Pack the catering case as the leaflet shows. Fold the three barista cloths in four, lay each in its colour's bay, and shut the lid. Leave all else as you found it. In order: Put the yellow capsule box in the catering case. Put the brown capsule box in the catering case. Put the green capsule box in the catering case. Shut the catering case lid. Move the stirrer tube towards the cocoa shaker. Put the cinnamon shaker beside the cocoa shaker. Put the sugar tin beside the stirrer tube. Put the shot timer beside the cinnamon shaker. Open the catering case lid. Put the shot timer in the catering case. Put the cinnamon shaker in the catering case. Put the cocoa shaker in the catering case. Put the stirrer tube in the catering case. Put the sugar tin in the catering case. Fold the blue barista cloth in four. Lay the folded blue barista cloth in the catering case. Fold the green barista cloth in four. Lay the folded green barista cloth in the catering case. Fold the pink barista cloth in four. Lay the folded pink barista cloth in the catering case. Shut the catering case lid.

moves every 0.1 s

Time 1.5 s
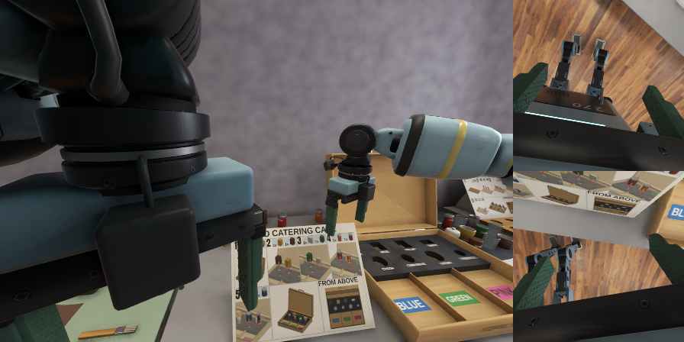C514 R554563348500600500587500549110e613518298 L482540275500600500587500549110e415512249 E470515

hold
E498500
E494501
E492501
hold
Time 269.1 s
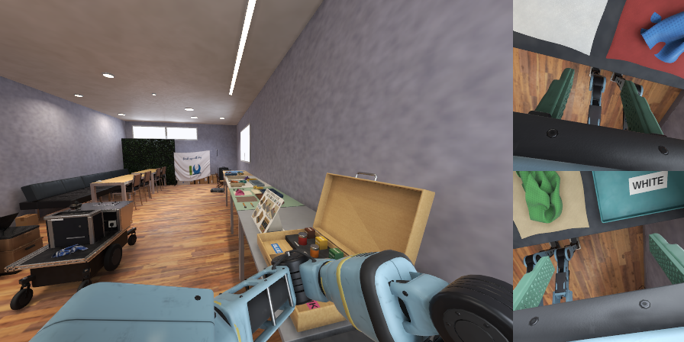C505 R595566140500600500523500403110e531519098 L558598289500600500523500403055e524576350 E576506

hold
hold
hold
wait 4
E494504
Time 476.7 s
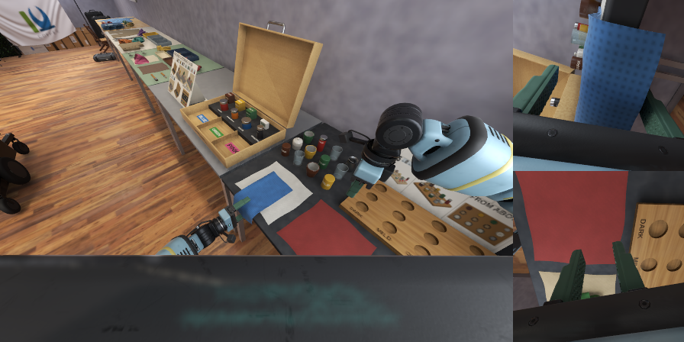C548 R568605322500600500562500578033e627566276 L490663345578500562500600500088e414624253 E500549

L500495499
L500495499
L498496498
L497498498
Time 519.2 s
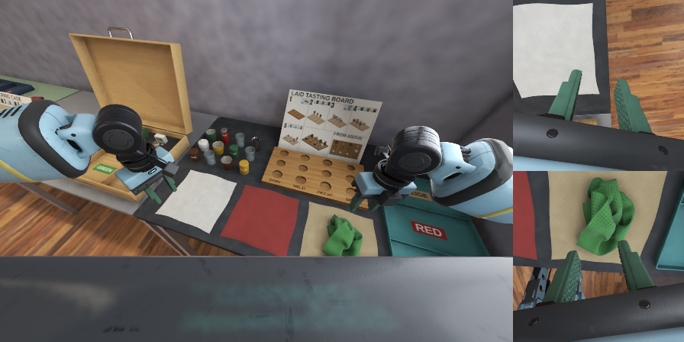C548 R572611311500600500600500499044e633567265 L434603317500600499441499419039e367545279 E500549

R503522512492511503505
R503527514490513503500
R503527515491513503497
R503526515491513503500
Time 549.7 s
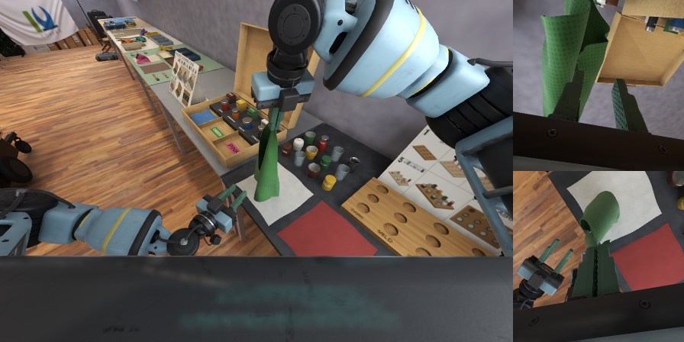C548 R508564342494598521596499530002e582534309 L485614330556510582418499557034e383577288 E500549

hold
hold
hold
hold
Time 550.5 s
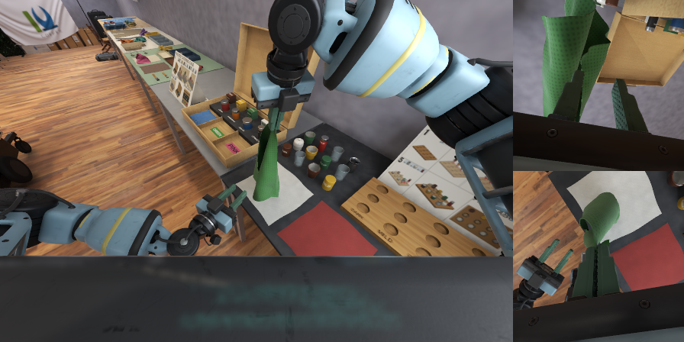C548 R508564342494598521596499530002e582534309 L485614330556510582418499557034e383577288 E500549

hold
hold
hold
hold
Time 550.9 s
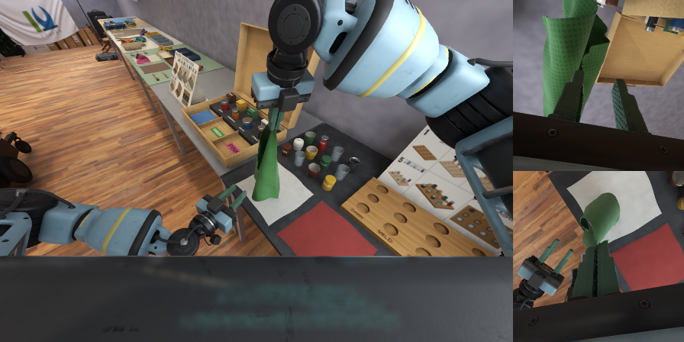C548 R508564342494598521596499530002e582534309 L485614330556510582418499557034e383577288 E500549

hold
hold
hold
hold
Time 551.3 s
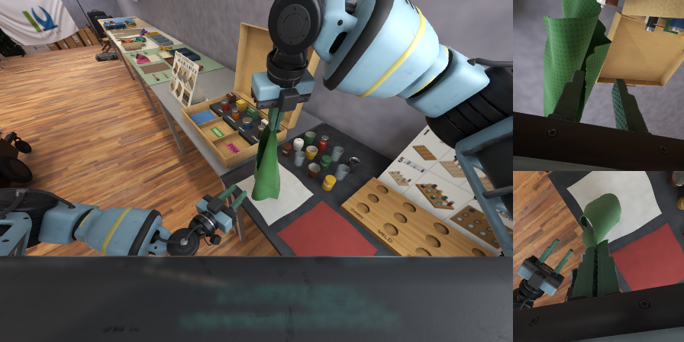C548 R508564342494598521596499530002e582534309 L485614330556510582418499557034e383577288 E500549

hold
hold
hold
hold
L503495505499500500503
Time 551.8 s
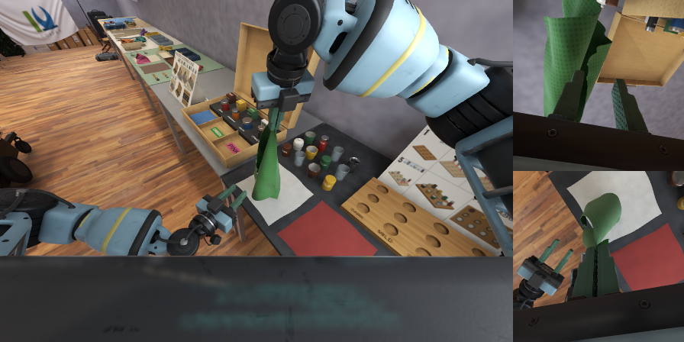C548 R508564342494598521596499530002e582534309 L485614330556510582418499557034e383577288 E500549

L506490510498501500500
R500500500 L508489512498501501495
L508491511499501501494
L508490511499501501500
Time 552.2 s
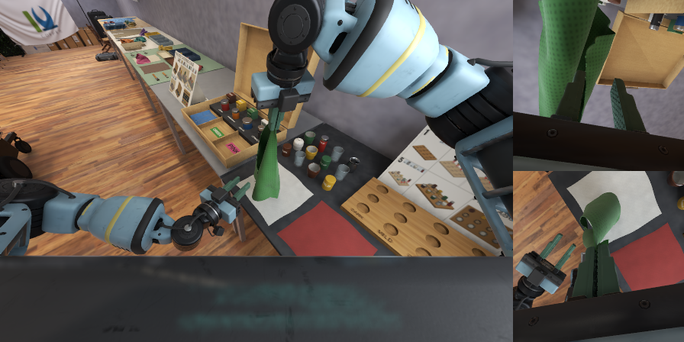C548 R508564342494598521596499530002e582534308 L488610335557513581418500558031e385574291 E500549

L508490511498501501500
L508491512e508489511
L509493513499500501500
L510496513
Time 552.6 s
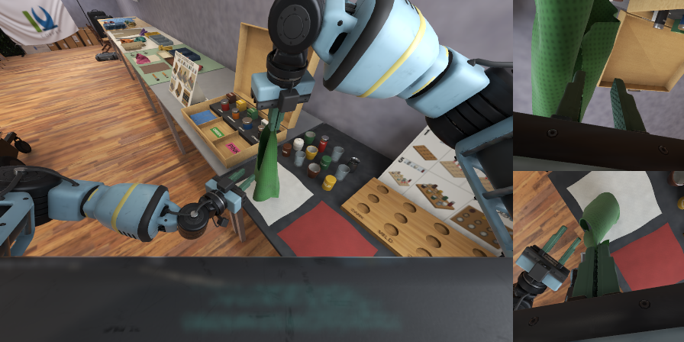C548 R508564341494598521596499530002e582535308 L491606340558515580419500558031e388569295 E500549

L510498513499500500500
L510501513
L510501514
L510502515
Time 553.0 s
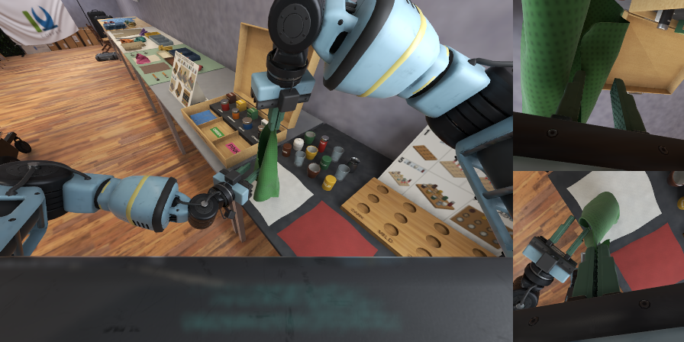C548 R508564341494598521596499530002e582534308 L496606347558515580419501558031e393569298 E500549

L509503514
L506502508
hold
L500500500
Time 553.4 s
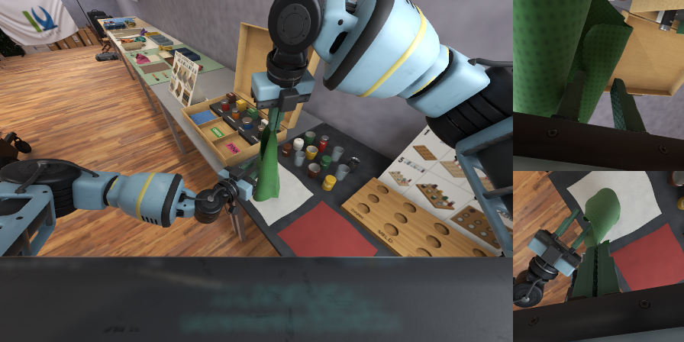C548 R508564341494598521596499530002e582534308 L498607350558515580419501558031e395569299 E500549

hold
hold
hold
hold
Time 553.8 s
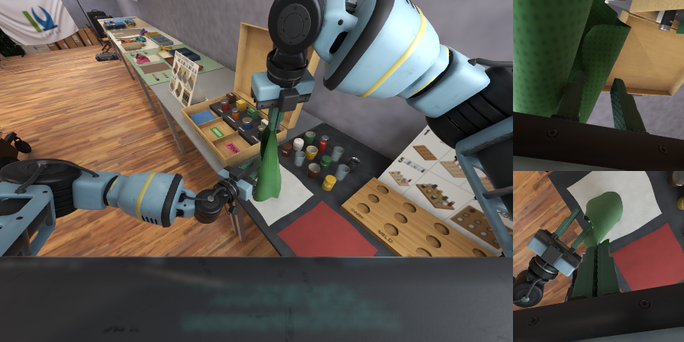C548 R508564341494598521596499530002e582534308 L498607350558515580419501558031e395569299 E500549

hold
hold
hold
hold
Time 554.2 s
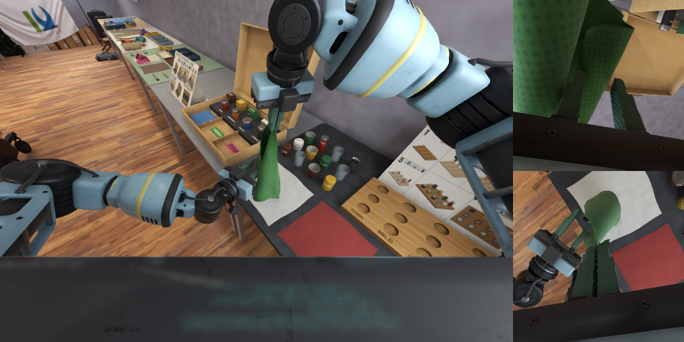C548 R508564341494598521596499530002e582534308 L498607350558515580419501558031e396569299 E500549

hold
hold
hold
hold
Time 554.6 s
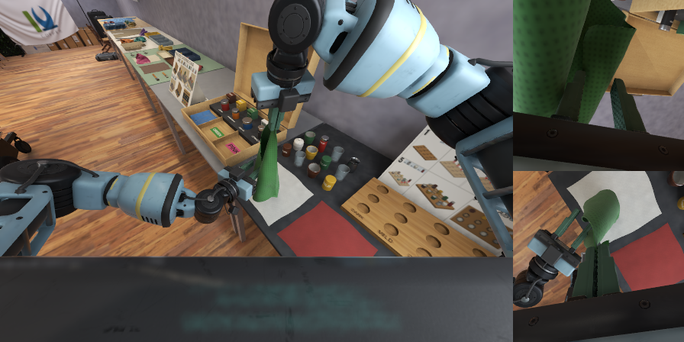C548 R508564341494598521596499530002e582534308 L498607350558515580419501558031e395569299 E500549

hold
hold
hold
hold
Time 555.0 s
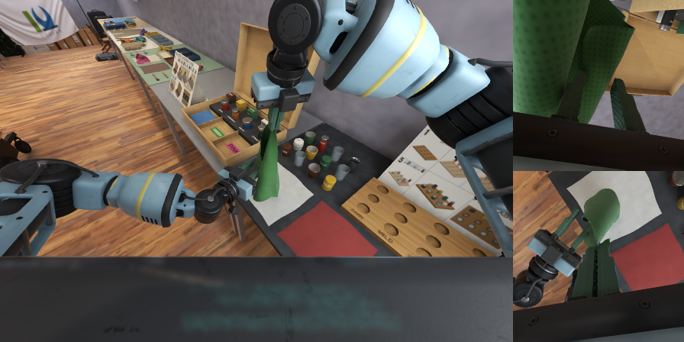C548 R508564341494598521596499530002e582534308 L498607350558515580419501558031e395569299 E500549

hold
hold
hold
hold
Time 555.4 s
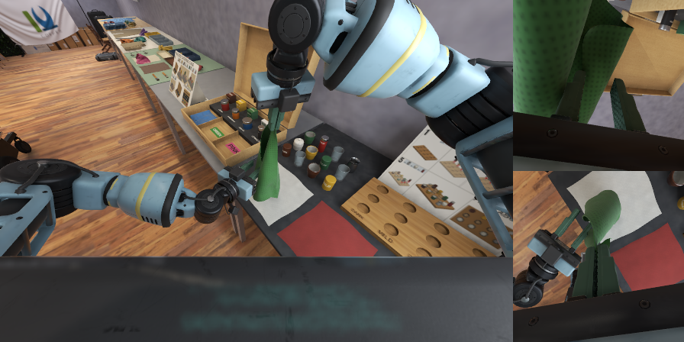C548 R508564341494598521596499530002e582534308 L498607350558515580419501558031e396569299 E500549

hold
hold
hold
hold
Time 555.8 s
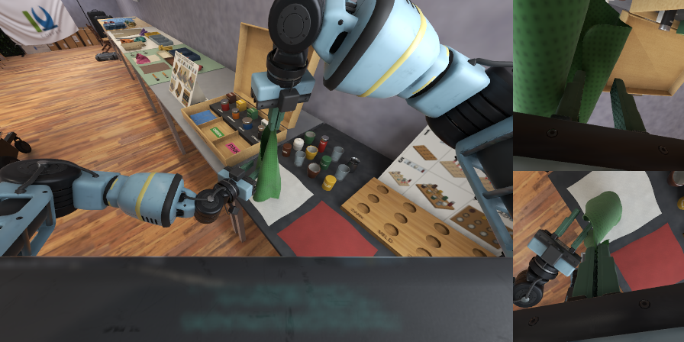C548 R508564341494598521596499530002e582534308 L498607350558515580419501558031e396569299 E500549

hold
hold
hold
L496499495
L493498490
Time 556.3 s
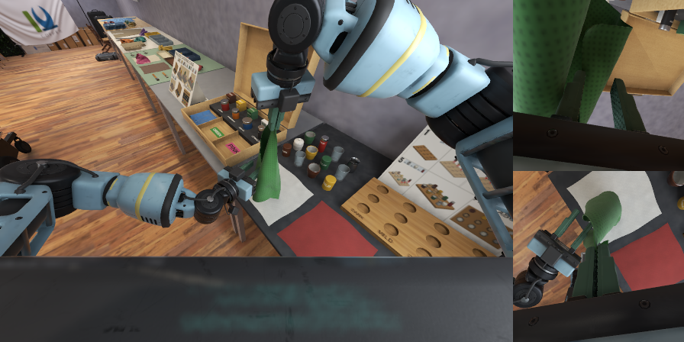C548 R508564341494598521596499530002e582534308 L498606349558515580419501558031e395569299 E500549

L492497490500501500500
L494495492500503500500
L496493496501506500500
L497492498501508500500
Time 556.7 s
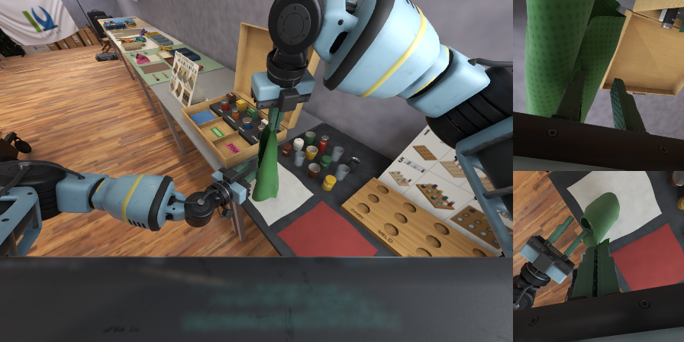C548 R508564341494598521596499530002e582534308 L495605345560515578421501561031e390568297 E500549

L498492499500509500500
L498491498500509500500
L498490499500509500500
L498492499500509500500e490490495
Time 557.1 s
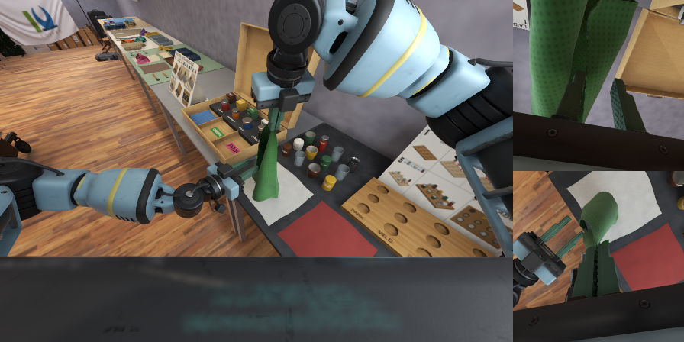C548 R508564341494598521596499530002e582534308 L494600345571515569431500572031e385563294 E500549

L498495500e494493497
L499499500500502500500
hold
hold
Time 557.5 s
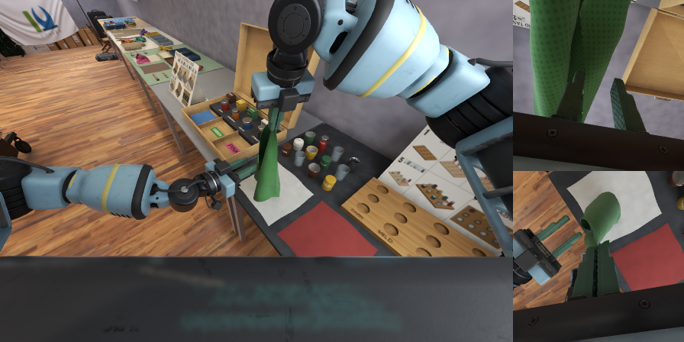C548 R508564341494598521596499530002e582534308 L494599345575515565435500576031e383562293 E500549

hold
hold
hold
hold
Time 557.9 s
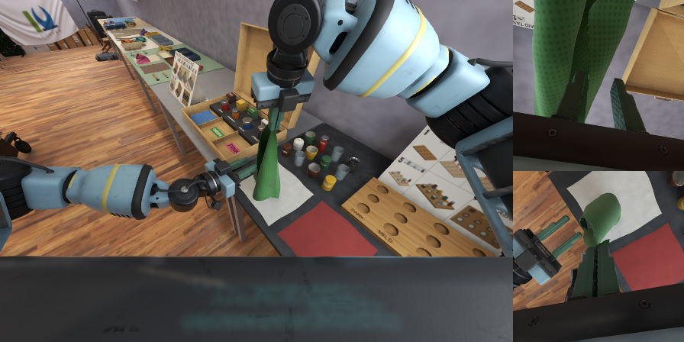C548 R508564341494598521596499530002e582534308 L494599345575515565434500576031e383562293 E500549

hold
hold
hold
hold
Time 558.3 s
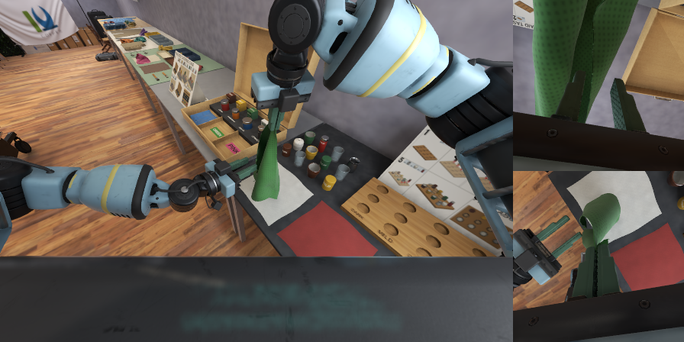C548 R508564341494598521596499530002e582534308 L494599345575515565434500576031e383562293 E500549

hold
hold
hold
L503500501
L506500502
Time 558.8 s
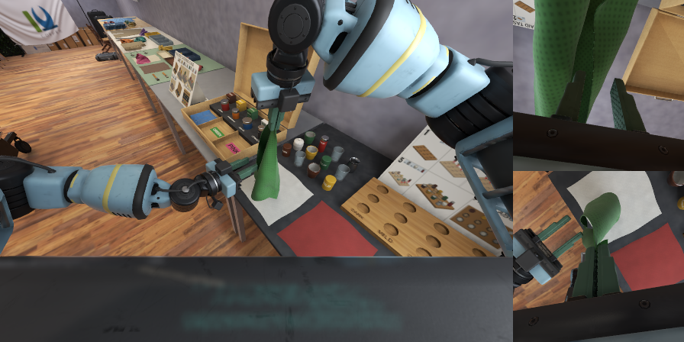C548 R508564341494598521596499530002e582534308 L495599345575515565435500576031e384562294 E500549

L506501504
L506501504
L506501504
L506501505
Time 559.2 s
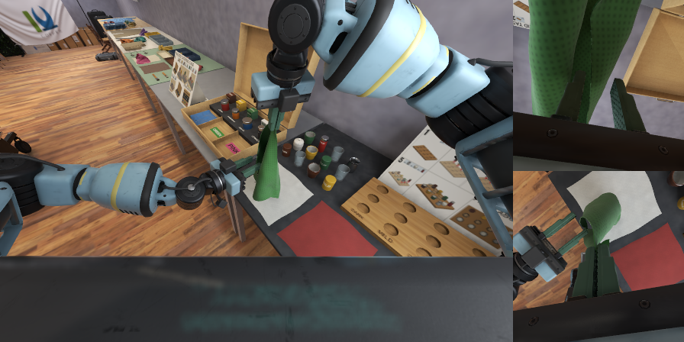C548 R508564341494598521596499530002e582534308 L497600347575515565434500576031e386562296 E500549

L506501505
L506501505
hold
hold
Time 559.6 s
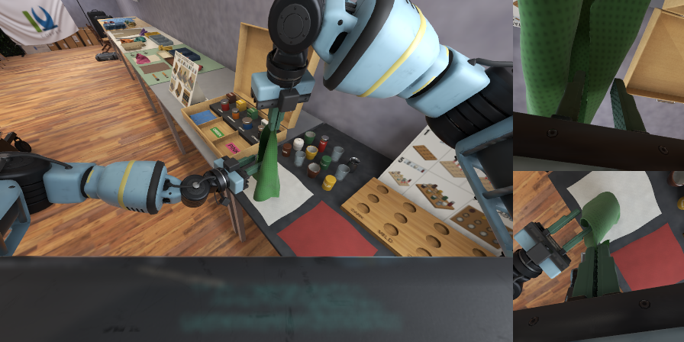C548 R508564341494598521596499530002e582534308 L499600348575515565434500576031e388563297 E500549

L500500500
hold
hold
hold
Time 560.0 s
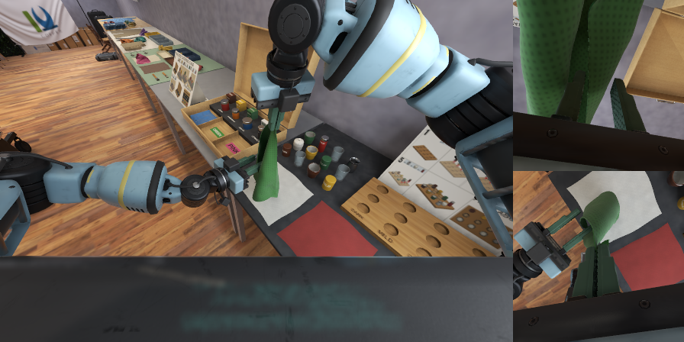C548 R508564341494598521596499530002e582534308 L499600349575515565434500576031e389563297 E500549

hold
hold
hold
hold
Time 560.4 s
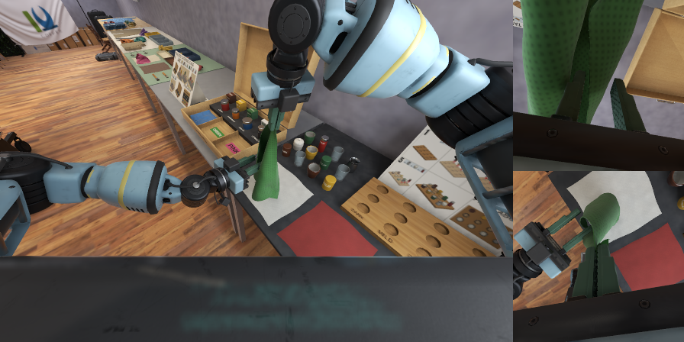C548 R508564341494598521596499530002e582534308 L499600348575515565434500576031e389563297 E500549

hold
hold
hold
hold
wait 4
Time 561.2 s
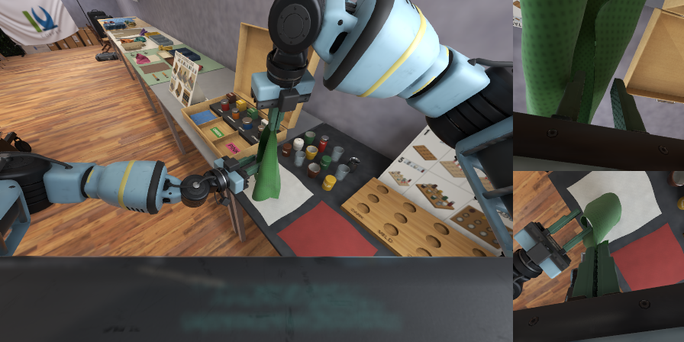C548 R508564341494598521596499530002e582534308 L499600348575515565434500576031e389563297 E500549

hold
hold
hold
hold
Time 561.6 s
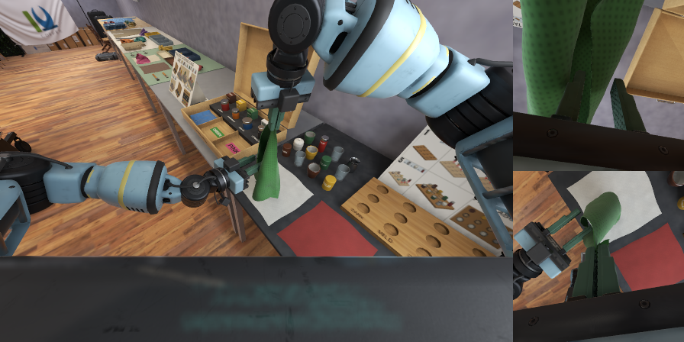C548 R508564341494598521596499530002e582534308 L499600348575515565434500576031e389563297 E500549

hold
hold
hold
hold
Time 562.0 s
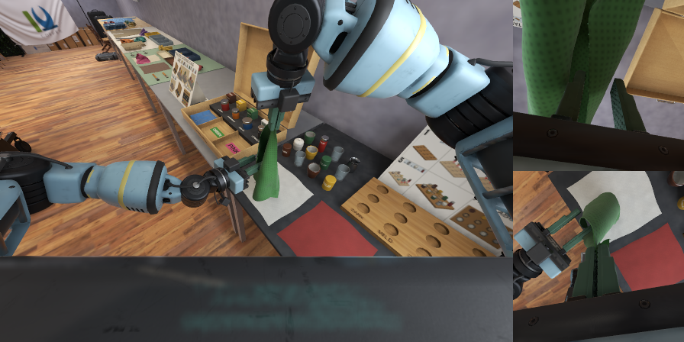C548 R508564341494598521596499530002e582534308 L499600348575515565434500576031e389563297 E500549

hold
L500502500500497500497
L500504500500494500504
L501504500500494500500
